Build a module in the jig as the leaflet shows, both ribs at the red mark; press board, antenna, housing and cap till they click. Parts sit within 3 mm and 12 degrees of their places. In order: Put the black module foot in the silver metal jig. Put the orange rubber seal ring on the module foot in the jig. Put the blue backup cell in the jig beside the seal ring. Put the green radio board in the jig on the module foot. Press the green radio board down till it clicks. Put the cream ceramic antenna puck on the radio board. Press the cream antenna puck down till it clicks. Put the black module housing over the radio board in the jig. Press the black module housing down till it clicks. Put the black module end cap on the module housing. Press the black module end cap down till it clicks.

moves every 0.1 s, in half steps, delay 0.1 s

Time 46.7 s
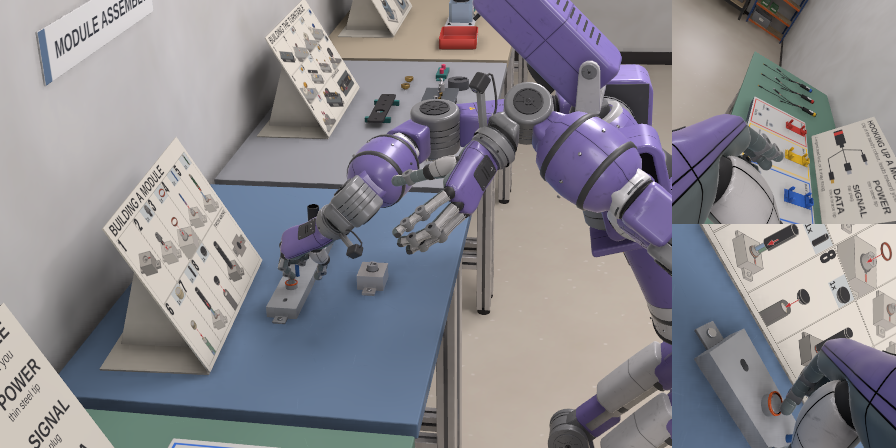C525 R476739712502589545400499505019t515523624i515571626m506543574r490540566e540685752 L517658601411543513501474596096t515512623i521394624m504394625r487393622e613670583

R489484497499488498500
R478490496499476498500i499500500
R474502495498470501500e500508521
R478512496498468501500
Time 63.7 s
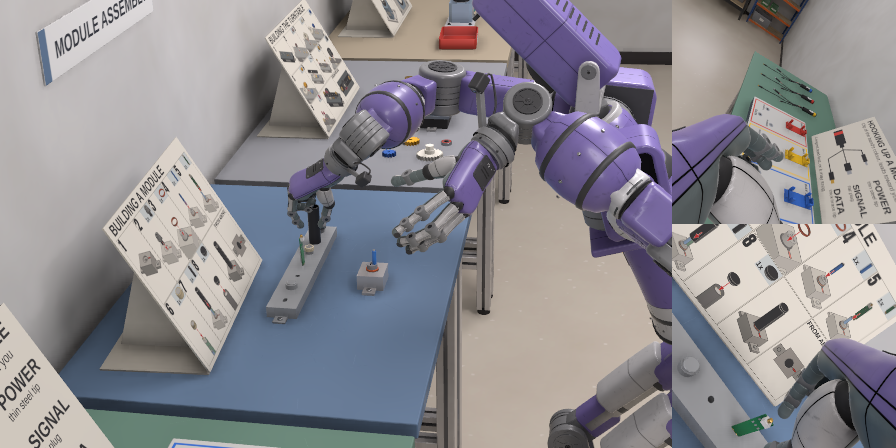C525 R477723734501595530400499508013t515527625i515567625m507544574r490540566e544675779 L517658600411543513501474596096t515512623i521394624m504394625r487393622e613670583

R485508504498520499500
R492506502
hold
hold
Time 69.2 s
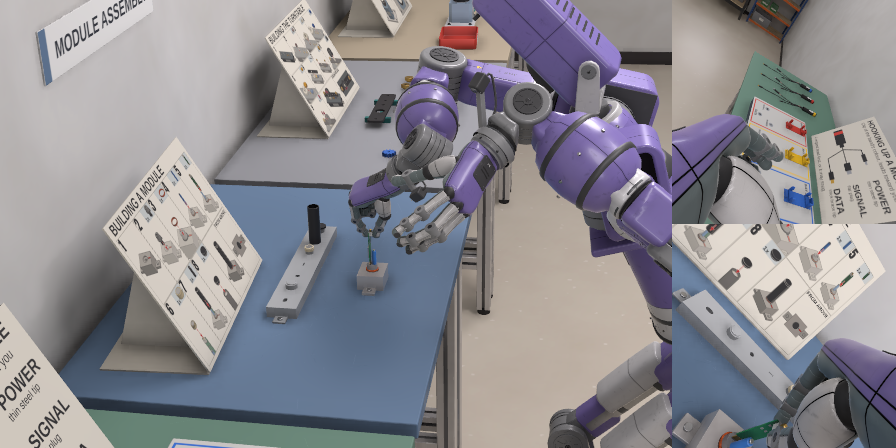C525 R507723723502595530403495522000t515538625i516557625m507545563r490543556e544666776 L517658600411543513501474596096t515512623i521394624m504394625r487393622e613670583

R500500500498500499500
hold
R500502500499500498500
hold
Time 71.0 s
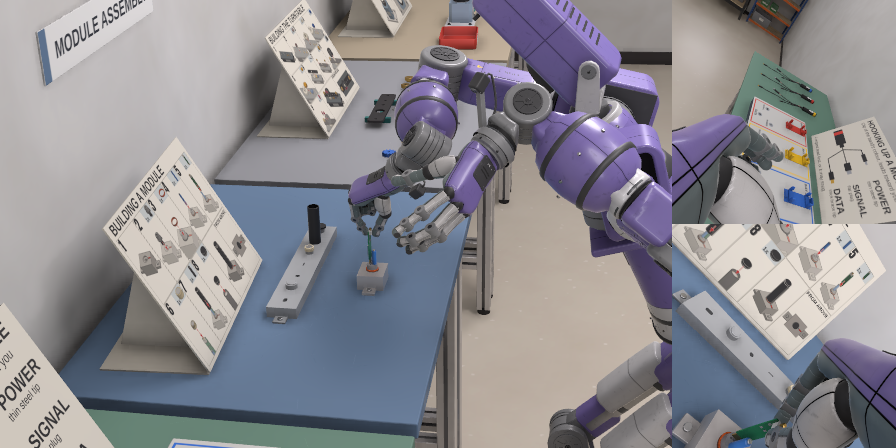C525 R507723723502596529403495523000t517538624i516556625m507545563r490543555e545666777 L517658600411543513501474596096t515512623i521394624m504394625r487393622e613670583

R502500499502492499500
R502500499504482501500
R502502501504480501500
Rt500510497
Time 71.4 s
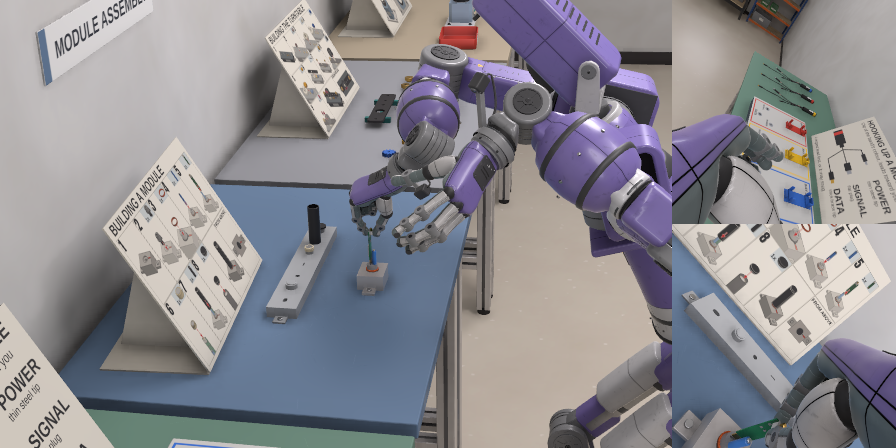C525 R508723723499595532401495512000t517538624i516556625m507545562r490543555e545665778 L517658600411543513501474596096t515512623i521394624m504394625r487393622e613670583

R500504500
hold
R500504500
R500504500
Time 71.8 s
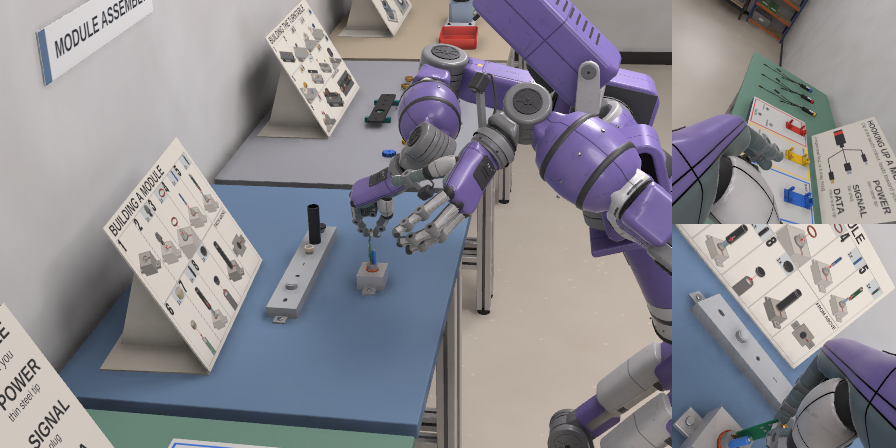C525 R508723723499595532401495512000t516538624i516556625m507545562r490543555e545666779 L517658600411543513501474596096t515512623i521394624m504394625r487393622e613670583

R500504500
R500504500
R500506500
R500506500
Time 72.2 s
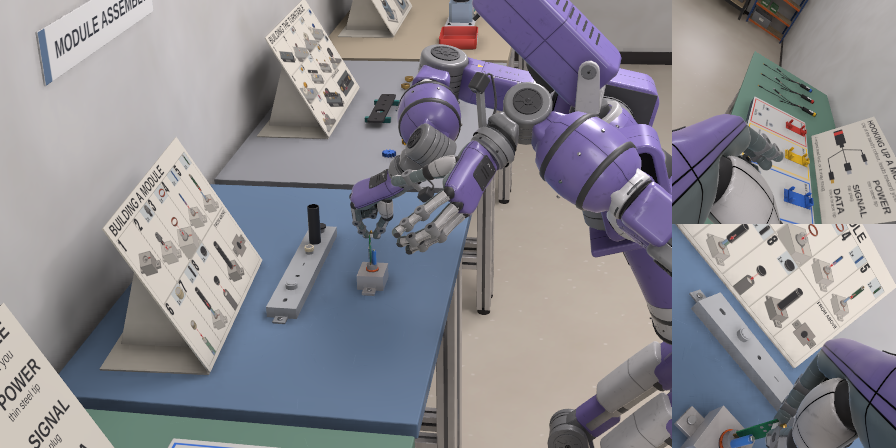C525 R508725723499595532401495512000t516538624i516556625m507545562r490543555e545666778 L517658600411543513501474596096t515512623i521394624m504394625r487393622e613670583

R500504500
hold
R500502500
hold
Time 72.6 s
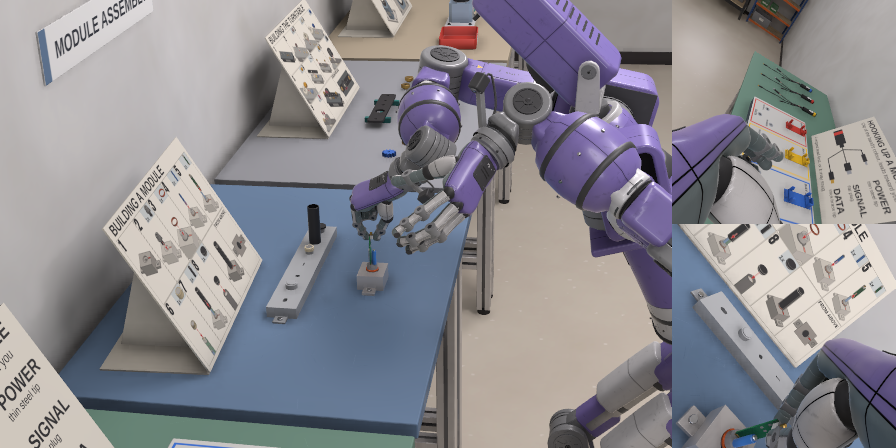C525 R508725723499595532401495512000t516538624i516556625m507545562r490543555e545667778 L517658600411543513501474596096t515512623i521394624m504394625r487393622e613670583

hold
Rt500505499i500495499
Rt501500500i500499500
Rt500499500i500501500
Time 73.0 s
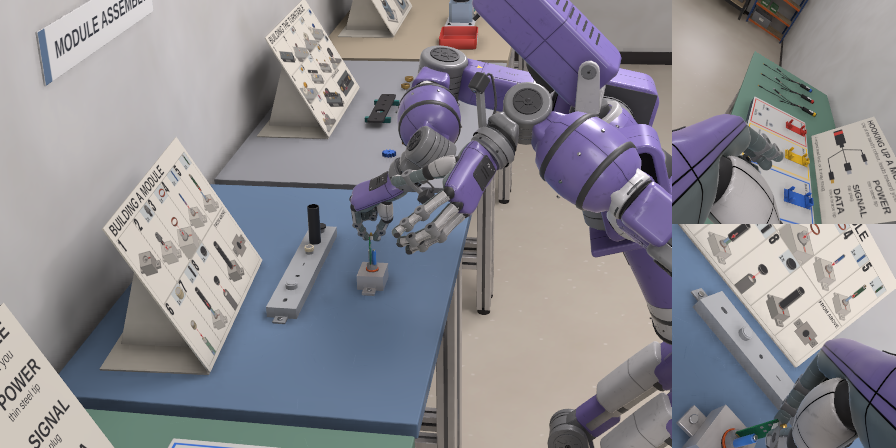C525 R508725723499595532401495512000t516537625i516557626m507545562r490543555e545667778 L517658600411543513501474596096t515512623i521394624m504394625r487393622e613670583

Rt500498500i500501500
R500498500t500498500i500502500
R500496500t500498500i500503500
R500488500t499495500i499505500m500499504r500498504
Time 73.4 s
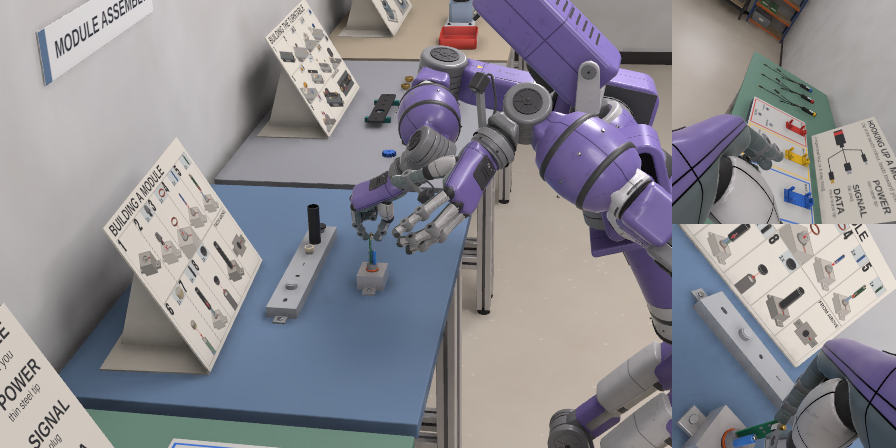C525 R508724723499595532401495512003t516535625i516560626m507545563r490543556e545666778 L517658600411543513501474596096t515512623i521394624m504394625r487393622e613670583

R500482500t499495500r500497506
R504478499m500499508r500497507
R510480497m500500505r500499506
R517486495
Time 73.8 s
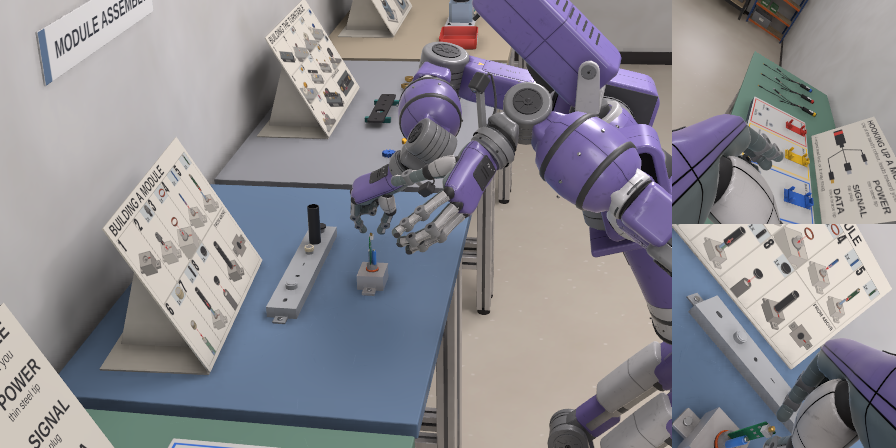C525 R509720723499595532401495512008t515530625i515563626m507544570r490540563e546664779 L517658600411543513501474596096t515512623i521394624m504394625r487393622e613670583

R521496494m499500502r500500503e503482497
R515502496m499500502e504476493
R506506498m500500502e503484495
R502516499m500500502
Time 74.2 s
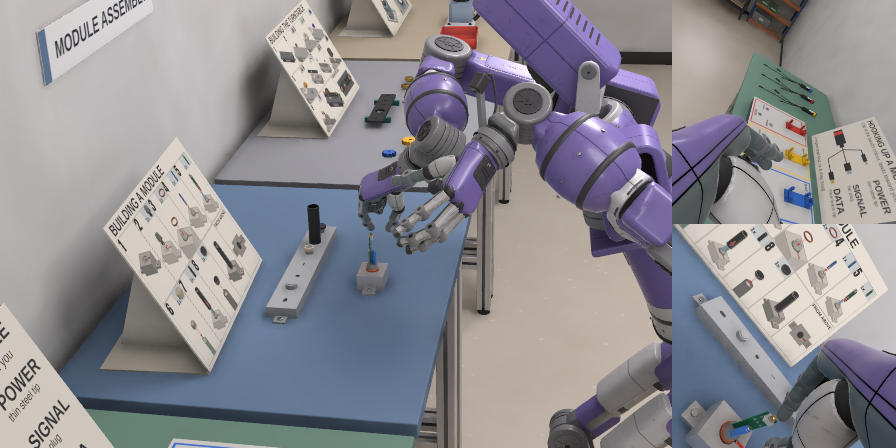C525 R512721722498595532401494512008t515530625i515564626m506544572r490540566e546660777 L517658600411543513501474596096t515512623i521394624m504394625r487393622e613670583

R502522499m500500502
R500522500
R501524502i500501500m500500501
R501518502i500502500
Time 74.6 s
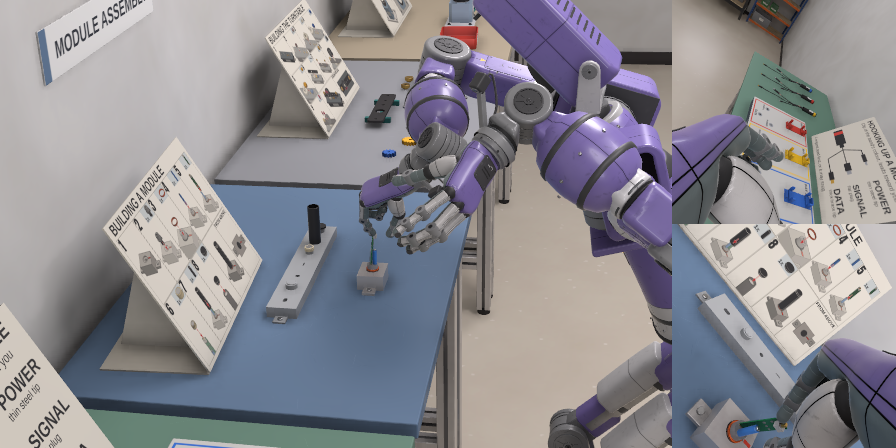C525 R512723721497595532401493512007t515530625i515562625m506543574r490540566e546662777 L517658600411543513501474596096t515512623i521394624m504394625r487393622e613670583

R503514503
R503504503i500503501
R501490504
R501482502
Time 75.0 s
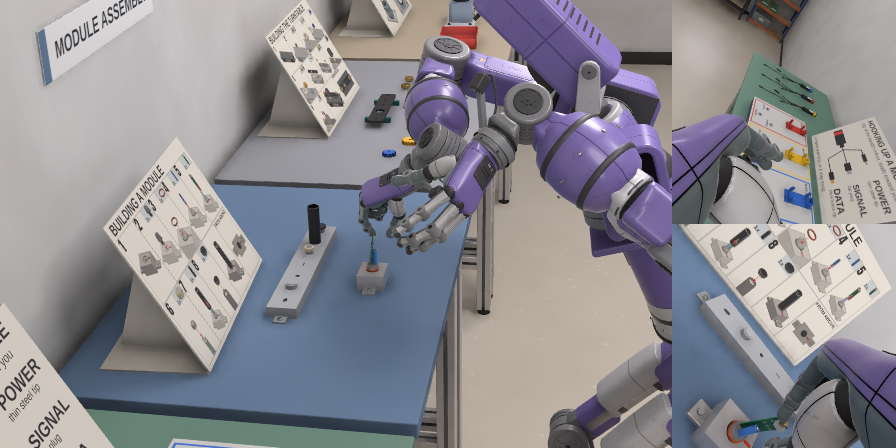C525 R512722722498595532401494511009t515530625i515564625m506544574r490540566e546661777 L517658600411543513501474596096t515512623i521394624m504394625r487393622e613670583

R500478500
R500484500i500499500
hold
hold
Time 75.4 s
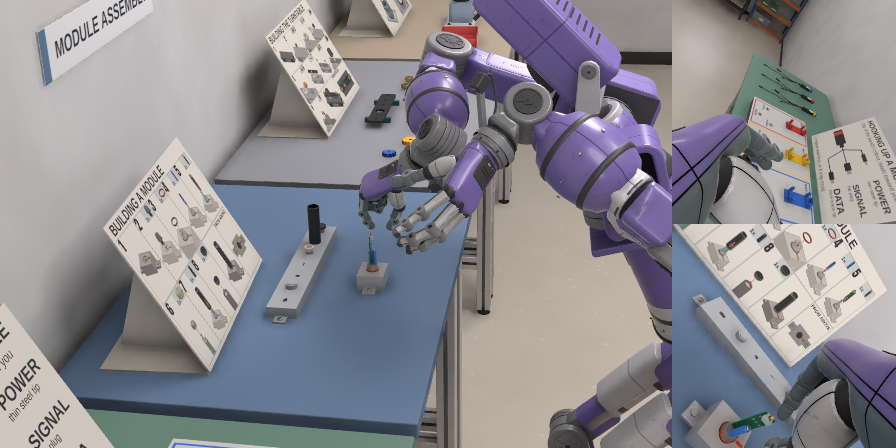C525 R512719722499595532401495512008t515530625i516564626m506544574r490540566e547660777 L517658600411543513501474596096t515512623i521394624m504394625r487393622e613670583

hold
R500506500
R500512500
R500522500
R500528500
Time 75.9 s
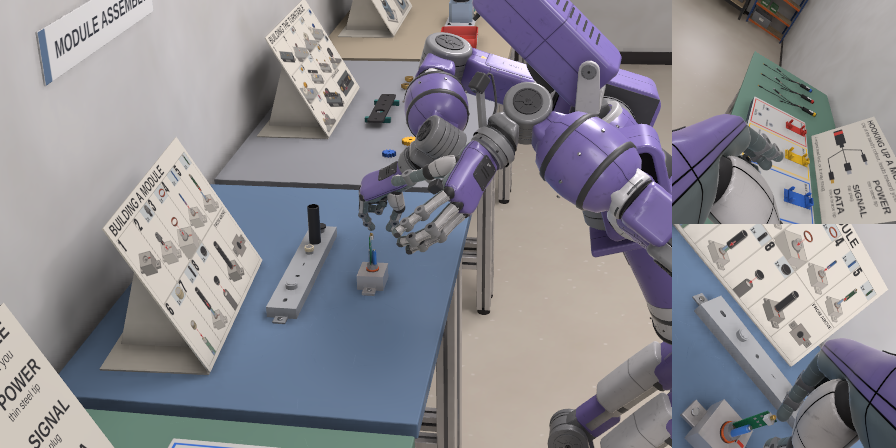C525 R512721722499595532401495512008t515530625i516564626m506544574r490540566e546661777 L517658600411543513501474596096t515512623i521394624m504394625r487393622e613670583

R500524500
R502524501
hold
R501518504i500502501
